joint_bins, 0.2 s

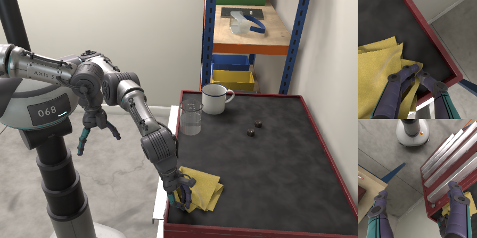R joints 141 -8 48 76 -24 -73 -38, 324 32 1090, 0 0 -100, 0 100 0, 83, tips 0 -50 96, 8 49 97, -8 49 97. L joints 105 -8 12 30 -25 -58 115, 529 125 979, 34 14 -93, 12 -99 -10, 0, tips 0 3 98, 8 -4 98, -8 -3 98. Torso joints 350. Camera 891 -208 1573, -62 54 -57, 65 76 1

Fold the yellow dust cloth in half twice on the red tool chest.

128 128 128 128 128 128 128 255 128 128 128 128 128 128 128 128 128 134 131 130 134 131 128 126 0 128 128 128 128 128 128 128 128 128 128
